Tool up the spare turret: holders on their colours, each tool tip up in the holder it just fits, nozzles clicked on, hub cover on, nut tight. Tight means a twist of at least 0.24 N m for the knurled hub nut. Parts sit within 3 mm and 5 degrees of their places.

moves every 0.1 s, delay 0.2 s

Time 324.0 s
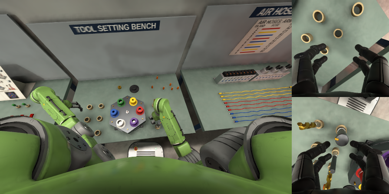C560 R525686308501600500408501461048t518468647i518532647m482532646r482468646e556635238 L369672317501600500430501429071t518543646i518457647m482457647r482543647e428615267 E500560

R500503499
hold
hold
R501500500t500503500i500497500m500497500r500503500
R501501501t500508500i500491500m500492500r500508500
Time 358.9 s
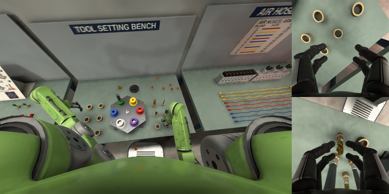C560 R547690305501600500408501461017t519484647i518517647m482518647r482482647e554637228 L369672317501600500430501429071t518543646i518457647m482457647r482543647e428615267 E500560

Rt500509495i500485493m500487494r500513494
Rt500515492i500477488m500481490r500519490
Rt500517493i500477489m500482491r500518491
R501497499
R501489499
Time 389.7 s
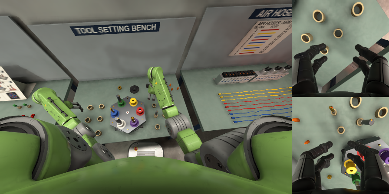C560 R521669351500600501474501403036t518474646i518526647m482526647r482474647e544620277 L369674317501600500430501429071t518543646i518457647m482457647r482543647e428619266 E500560

R537518500
R525518500
R513511500
hold
R501500499
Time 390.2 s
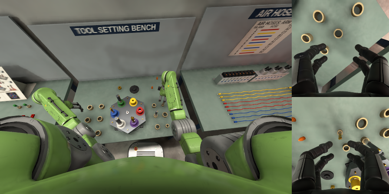C560 R538678351500600500474500403036t518474646i518526647m482526647r482474647e548623275 L369674317501600500430501429071t518543646i518457647m482457647r482543647e428619267 E500560

hold
R500501498
R500508498
R501516498
R501522498
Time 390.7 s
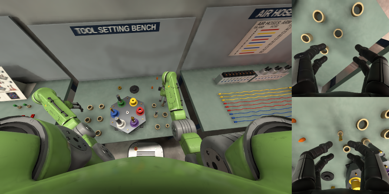C560 R538679351500600501474501403036t518474646i518526647m482526647r482474647e549624275 L369674317501600500430501429071t518543646i518457647m482457647r482543647e428619267 E500560

R502525498
R501523498
R501518499
R500510499
hold
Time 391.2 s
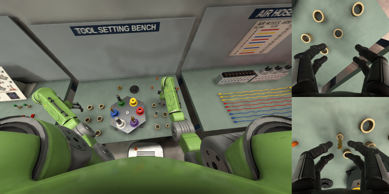C560 R539692351500600500474500403036t518474646i518526647m482526647r482474647e549628274 L369674317501600500430501429071t518543646i518457647m482457647r482543647e428619266 E500560

R501499499
hold
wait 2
R500500499t500505500i500494500m500494500r500506500
R500501500t500511500i500488500m500489500r500511500
Rt500511500i500487500m500488500r500512500
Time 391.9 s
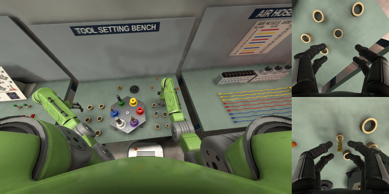C560 R538692351500600501474501403034t518475646i518525647m482525647r482475647e549628274 L369674317501600500430501429071t518543646i518457647m482457647r482543647e428619267 E500560

Rt500511500i500492499m500489500r500512500
Rt500505500i500493499m500494500r500506500
Rt500504500m500496500r500504500
Rt500503499i500492498m500494498r500506498
Rt500508496i500487494m500488494r500512494
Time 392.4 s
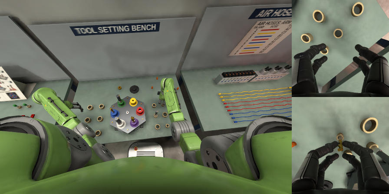C560 R538693351500600501474501403009t518488647i518513647m482512647r482488647e549628274 L369674317501600500430501429071t518543646i518457647m482457647r482543647e428619267 E500560

Rt500512494i500482491m500483491r500517491
Ri500484493m500488494r500512494
R501498499i500483493m500488495r500512495
R501489498
R500478498i500483492m500488494
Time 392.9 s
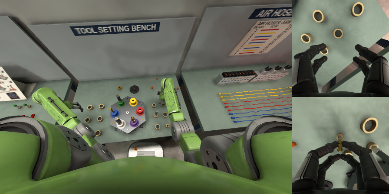C560 R538693351500600501474501403005t518489646i518510646m482506644r482494644e549628274 L369674317501600500430501429071t518543646i518457647m482457647r482543647e428619266 E500560

R491467499
R480462498
R466464498
R455469498
R449474498
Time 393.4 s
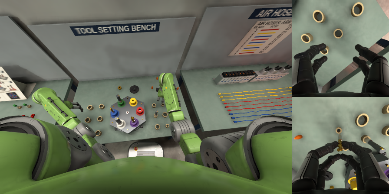C560 R530676351500600501474501403005t518489646i518510646m482505644r482494644e546623275 L369674317501600500430501429071t518543646i518457647m482457647r482543647e428619267 E500560

R448478498
R448482498
R448484498
R447484497
R448483496
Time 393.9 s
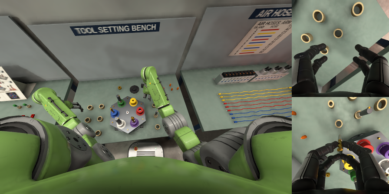C560 R501665350501600501474501403005t518489646i518510646m482505644r482494644e535618281 L369674317501600500430501429071t518543646i518457647m482457647r482543647e428619266 E500560

R449482496
R452484496
R462491498
R474498499
R487500500
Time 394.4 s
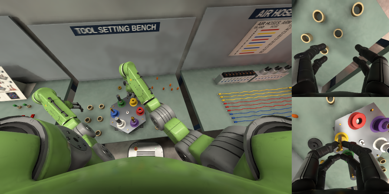C560 R476658348501600501474501403005t518489646i518510646m482505644r482494644e523612287 L369674317501600500430501429071t518543646i518457647m482457647r482543647e429619266 E500560

hold
R502499499
hold
hold
hold
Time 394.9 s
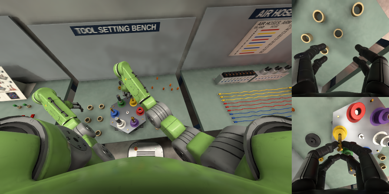C560 R471658349500600501474501403005t518489646i518510646m482505644r482494644e519610289 L369674317501600500430501429071t518543646i518457647m482457647r482543647e429619266 E500560

R500505499
R499511500
R500514500
R501513500
R502513500
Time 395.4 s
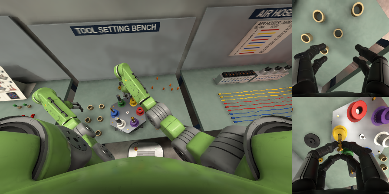C560 R470662349500600500474501403005t518489646i518510646m482505644r482494644e519612289 L369674317501600500430501429071t518543646i518457647m482457647r482543647e429619266 E500560

R502514499
R503514499
R502512498
R502509498
R501506498
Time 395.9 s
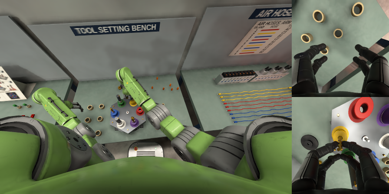C560 R471670349500600501474501403005t518489646i518510646m482505644r482494644e519614289 L369674317501600500430501429071t518543646i518457647m482457647r482543647e429619266 E500560

hold
hold
hold
Rt500506497i500491496m500494497r500506497
R501500499t500499500i500499500m500499500r500501500
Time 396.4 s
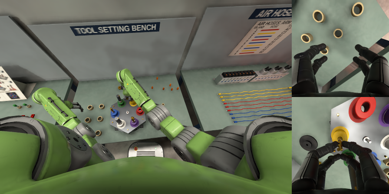C560 R471672349500600501474501403006t518488646i518510646m482506644r482494645e519615288 L369674317501600500430501429071t518543646i518457647m482457647r482543647e429619266 E500560

R501499499i500501500m500501500r500499500
R501496499t500499500i500502500m500501500r500498500
R502486499t500499500i500502500m500502500r500498500
R505475497t500497500i500502500m500503500r500497500
R518474489t500491500i500509500m500511501r500489501
R532480481t500486500i500514500m500517501r500483501
R543491477t500484500i500517500m500521501r500480501
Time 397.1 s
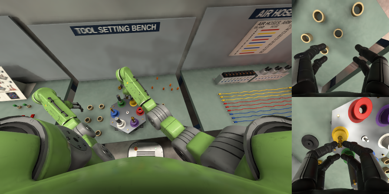C560 R472666349500600501474501403011t518486646i518513646m482508645r482491645e520614288 L369674317501600500430501429071t518543646i518457647m482457647r482543647e429619266 E500560

R549500475t500490500i500513500r500485501
R550508474
R549512475r500496500
R548514476r500498500
R547514476
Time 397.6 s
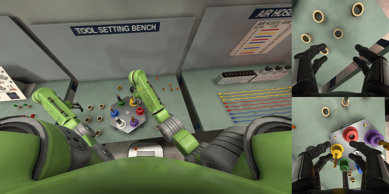C560 R496663336499600502474501403047t518468646i518531646m482531646r482470647e538621270 L369674317501600500430501429071t518543646i518457647m482457647r482543647e428619267 E500560

R544517477
R539520480
R526525487
R512528493
R504531497
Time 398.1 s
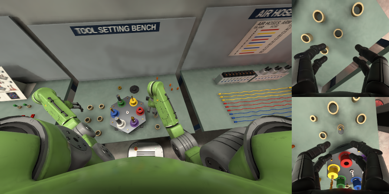C560 R518673325499600501474501403047t518468646i518532646m482531646r482468646e549627254 L369674317501600500430501429071t518543646i518457647m482457647r482543647e428619267 E500560

R501532500
R500531499
R501527499
R501516498
hold
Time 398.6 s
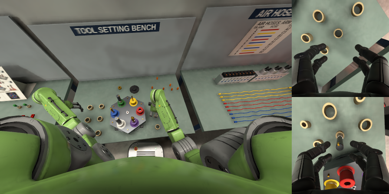C560 R520690324501600500474500403047t518468646i518532646m482531646r482468646e550633253 L369674317501600500430501429071t518543646i518457647m482457647r482543647e428619267 E500560

R501500499
hold
hold
hold
R502500499t500505500i500495500m500495500r500505500
R503501499t500511500i500489500m500490500r500511500
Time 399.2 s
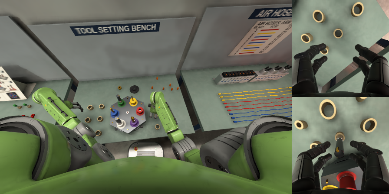C560 R520693324500600501474501403047t518468646i518532646m482531646r482468646e550633252 L369674317501600500430501429071t518543646i518457647m482457647r482543647e428619267 E500560

Rt500511500i500488500m500489500r500512500
Rt500511500i500488500m500489500r500512500
Rt500511500i500488500m500489500r500512500
Rt500510500i500489500m500489500r500510500
Rt500504499i500494498m500494499r500506498
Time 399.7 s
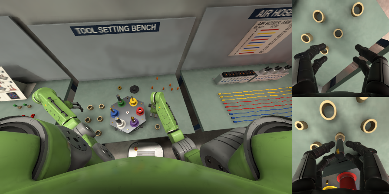C560 R520693324500600501474501403018t518483646i518517647m482518646r482483647e550633252 L369674317501600500430501429071t518543646i518457647m482457647r482543647e428619267 E500560

Rt500508495i500486493m500488494r500513493
Rt500515491i500476487m500481489r500520488
Rt500517491i500476487m500481489r500519489
R501497500t500518492i500475488m500484492r500517492
R500488500
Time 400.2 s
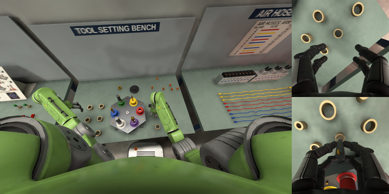C560 R520693324500600501474501403011t518487645i518513646m482506642r482495641e550633252 L369674317501600500430501429071t518543646i518457647m482457647r482543647e428619267 E500560

R499478500
R495466500i500474487
R488456500
R477455501
R467458503
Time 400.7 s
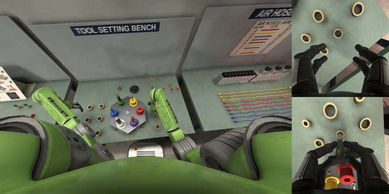C560 R518682324500600501474501403010t518487646i518513646m482507643r482496642e549631253 L369674317501600500430501429071t518543646i518457647m482457647r482543647e428619267 E500560

R460462504
R458466504
R458471504
R459476503
R468487502e482486513 Le500501500
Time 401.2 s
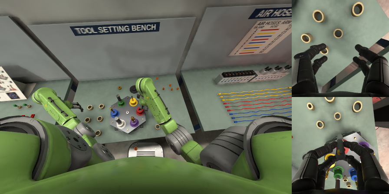C560 R496660327501600501474501403010t518487646i518513646m482507643r482496642e539621266 L369674317501600500430501429071t518543646i518457647m482457647r482543647e428619267 E500560

R479497501e489493508
R491501500e495499503
R499501499e499501502
hold
hold
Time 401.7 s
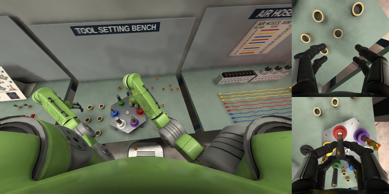C560 R486658328501600501474501403010t518487646i518513646m482507643r482496642e533617270 L369674317501600500430501429071t518543646i518457647m482457647r482543647e429619266 E500560

hold
hold
R501504499
R502509499
R502512499
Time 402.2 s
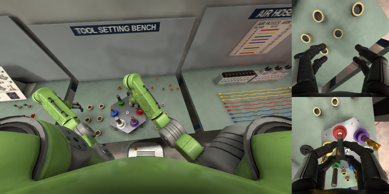C560 R486659328500600501474501403010t518487646i518513646m482507643r482496642e533618270 L369674317501600500430501429071t518543646i518457647m482457647r482543647e429619267 E500560

R501514500
R501516500
R501516499
R501514499
R501512499
